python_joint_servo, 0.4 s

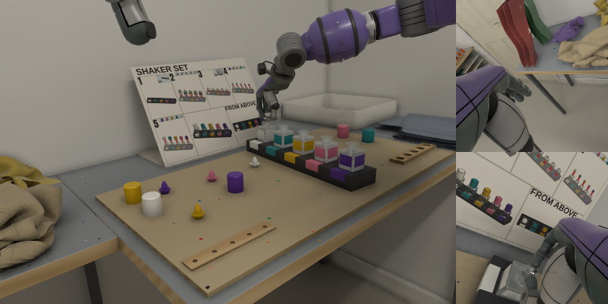R joints 109 64 -98 81 -127 61 -107, 586 -465 96, 0 0 -100, 74 -67 0, 4, tips 17 32 107, 18 59 108, 7 43 69, -10 41 61. L joints 104 77 -46 127 73 -102 60, 431 329 331, 0 1 -100, -94 -34 0, 96, tips 15 12 123, 21 -106 124, 4 -106 125, -13 -107 122. Torso joints 437. Base. Camera 247 464 318, 43 -85 -30, -90 -44 -5
right.servo_j([1.907, 1.118, -1.716, 1.414, -2.218, 1.064, -1.864])
right.gripper.move(0.004)
right.move_thumb(0.017, 0.032, 0.107)
right.move_index(0.018, 0.059, 0.108)
right.move_middle(0.007, 0.043, 0.069)
right.move_ring(-0.010, 0.041, 0.061)
left.servo_j([1.817, 1.346, -0.802, 2.210, 1.272, -1.788, 1.045])
left.gripper.move(0.096)
left.move_thumb(0.015, 0.012, 0.123)
left.move_index(0.021, -0.106, 0.124)
left.move_middle(0.004, -0.106, 0.125)
left.move_ring(-0.013, -0.107, 0.122)
torso.move(0.437)
base.move(0.000, 0.000, 0.000)

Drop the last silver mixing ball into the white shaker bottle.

right.servo_j([1.907, 1.117, -1.716, 1.414, -2.218, 1.064, -1.863])
right.gripper.move(0.010)
right.move_thumb(0.018, 0.029, 0.107)
right.move_index(0.017, 0.063, 0.108)
right.move_middle(0.007, 0.044, 0.068)
right.move_ring(-0.010, 0.041, 0.060)
